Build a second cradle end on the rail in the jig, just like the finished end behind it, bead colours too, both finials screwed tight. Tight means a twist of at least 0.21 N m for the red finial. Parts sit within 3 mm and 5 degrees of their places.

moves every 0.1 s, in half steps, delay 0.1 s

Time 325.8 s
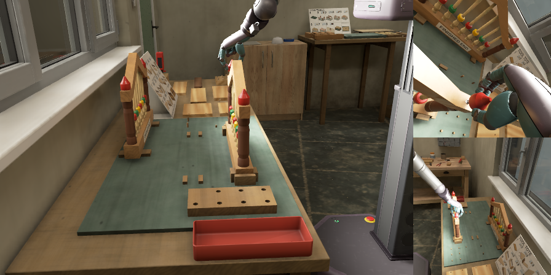C521 R522557590503597526402498519024t514527624i523565625m507565625r490543556l478542551e585437613

hold
hold
Rt502512498
R502502500t502513497
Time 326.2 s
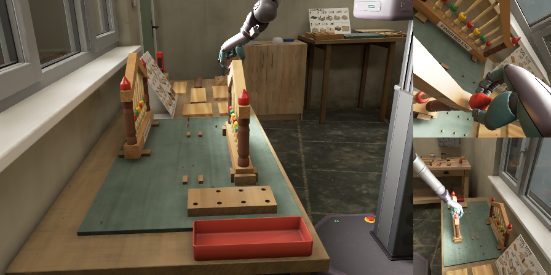C521 R522559590503597526402497519024t513527624i523565625m507565625r490543556l478542551e584438613

Rt503515496i499494498m500492497
Rt503517496i499493498
R502496500
R502492500e506498506
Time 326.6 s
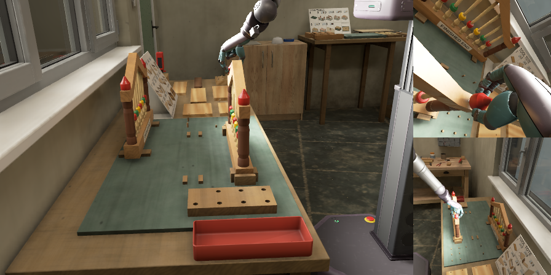C521 R522559590502597526402497519023t514527624i523565625m507565625r490543556l478542551e584439613

R502488500m499491497
R502486502t501511497i500495499m499494498
hold
hold
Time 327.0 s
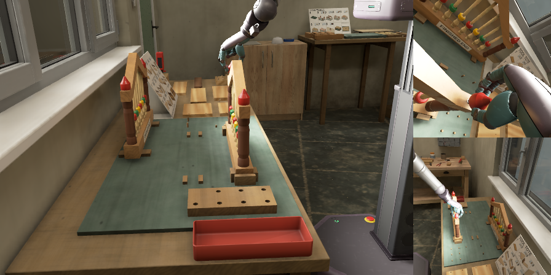C521 R522558590503597526402497519023t515527624i523565625m506565625r490543556l478542551e585438614

hold
R500502498
R498506496
R498512496
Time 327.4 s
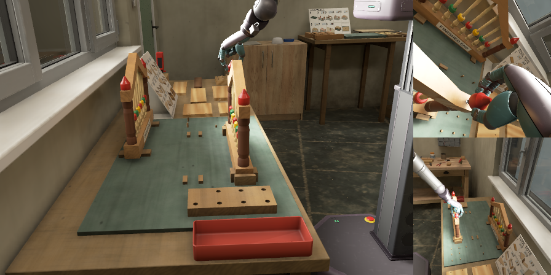C521 R522558590503597526402498519023t515527624i524565625m506565625r490543556l478542551e585437614

R498514498
R500510500
hold
hold
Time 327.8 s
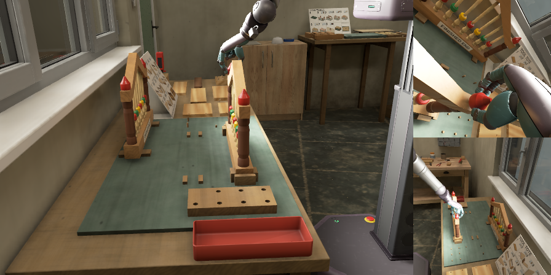C521 R522560589503597526402498519023t515527624i524565625m506565625r490543556l478542551e584439614

hold
R502502502
R502504502
R504508500
R502508500
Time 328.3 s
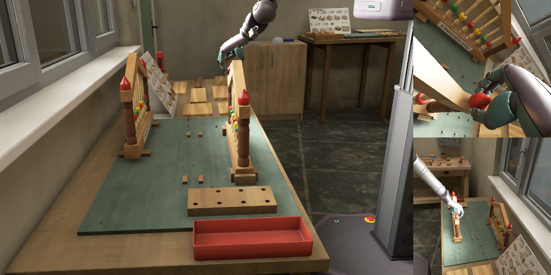C521 R522560590503597526402498519024t515527624i524565625m506565625r490543556l478542551e584440614

R502506500
hold
Rt501514497i499495498m500493498
Rt501515496i499494498m500493497
Rt501517496i499493498m500492497
R502502500500504500500t501518495m500491497
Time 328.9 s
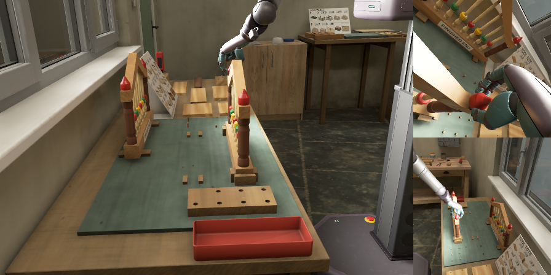C521 R522561589503597526402498519023t515527624i524565625m506564625r490543556l478542551e583441614

R500502502500532500500t501519495i498492498
R498500502500564500500m500491496e469522471
R496500502500600500500t502520494
R496500504500622500500
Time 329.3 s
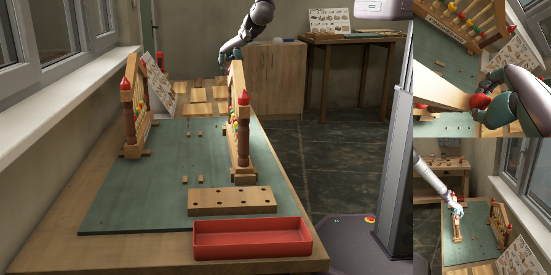C521 R521561589508597524409498540023t514526624i523564625m507564625r490543556l478542551e581442611

R498502504500634500500e450562450
R500502506500638500500
R502502506500640498500
R502502506500640498500
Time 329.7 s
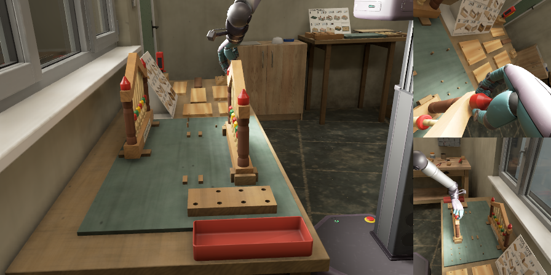C521 R521561590522597511464498593023t513526624i523564625m507564625r490543556l478542551e573451604

R504502508500638498500
R504500508500638498500t505520495m499491497
R506500506500638498500
R506500506500640498500
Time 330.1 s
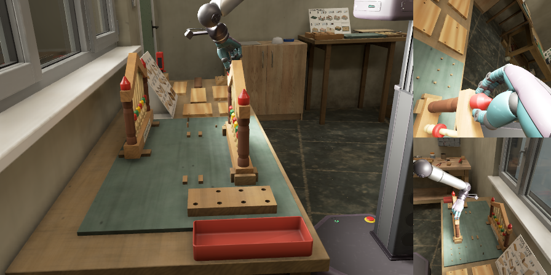C521 R521561590524597491544498590023t513527624i523564625m507565625r490543556l478542551e569463599

R508502504498638500500
R508502504498638500500
R508502504498638500500
R508502502498640500500
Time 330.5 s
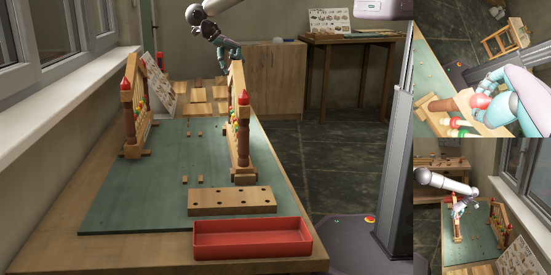C521 R522561590509597476596498529023t514527624i523565625m506565625r490543556l478542551e570474602

R508502500498640500500
R508502498498640500500
R506502498498640498500
R506502496498638498500e614502614
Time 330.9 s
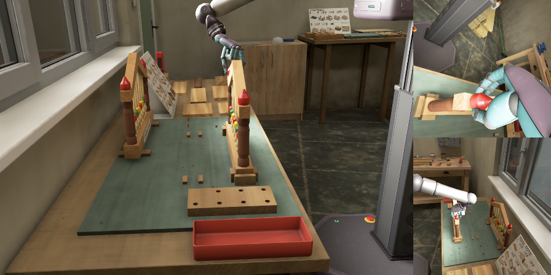C521 R522561590488597477586498450023t514528624i523565625m506565625r490543556l478542551e580476618

R504502496498626500500e615510600
R502502496498608500500t503514496i499493498m500492497
R502502496498572502500t501505499i500498499m500497499
Rt500499500i500501500m500501500
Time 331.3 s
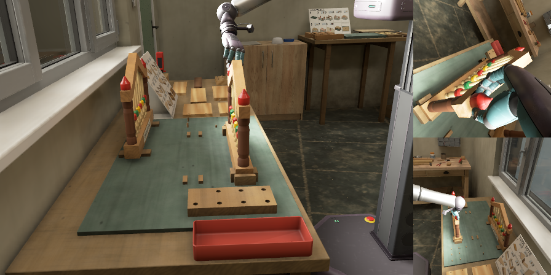C521 R522561590477597490532498405023t515528624i523566625m506566625r490543556l478542551e599476635

R502502498t500497500i500503500m500503500
Rt500495500i500505500m500505500
Rt500489500i500511500m500511500r500498503l500499504
Rt500492500i500510500m500508500r500497504l500499503
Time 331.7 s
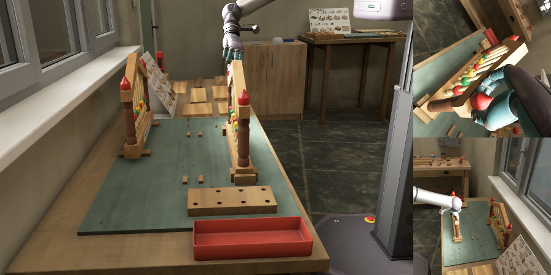C521 R522562590475597492523497403029t514525624i523569625m507569626r490543556l478542551e603475638

Ri500505500r500498507l501498505
Rl500500503
Rt501500500i500498500r500500504l500500503
R502498498500494500500r500500502l500500503
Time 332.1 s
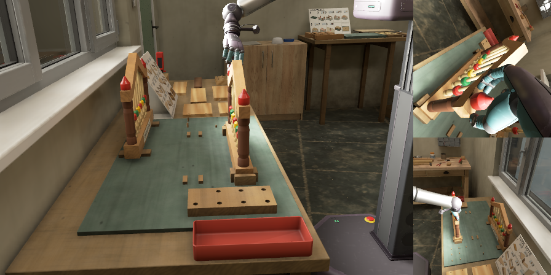C521 R522562590475596491523497403045t514517624i523577625m507577626r490540563l478540556e603475638

R500496500504464496500r500500502l500500502
R500496500508428494500m500499500
R496496500512392494500r500500501l501500501
R498496498512370494500
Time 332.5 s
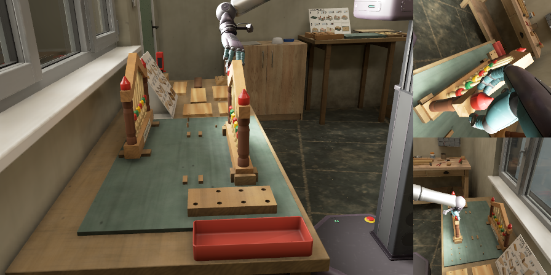C521 R522562590479597488547499412044t515517624i523576625m507577626r490540565l478540559e598476635

R498494498514360496500
R500494498516358499500l500499501
R500494498516358503500
R500494498516356505500
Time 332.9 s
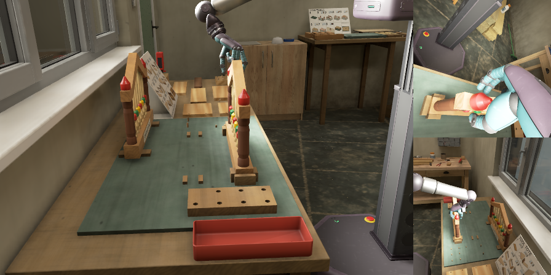C521 R522561590492598484597504474044t515517624i523576625m507576626r490540566l479539560e580475618

R500494498514356506500
R500494498514356508500
R500494500510356512500
R500496500508356514500
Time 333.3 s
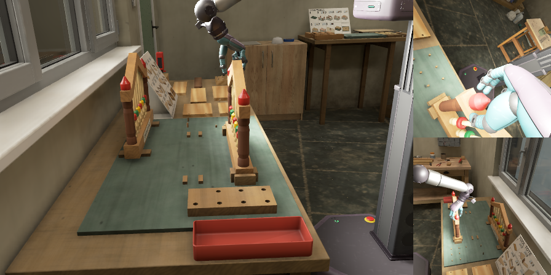C521 R522561590499599489582507556044t515517624i523576625m507576626r490540566l479539560e573468608

R502496502504358514500
R502496500500360514500
R502496500498360510500
R502496498498358504500e548446546
